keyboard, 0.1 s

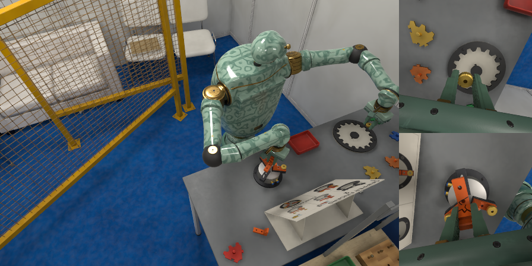R 290 1078 665, 0 100 1, -80 0 60, 20. L 791 1039 836, 0 100 1, -39 0 92, 25. Base. Camera 2093, -4 79 62, 100 5 0

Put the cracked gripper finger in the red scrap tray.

R> d16 r3 w14 q1 x8 L> x11
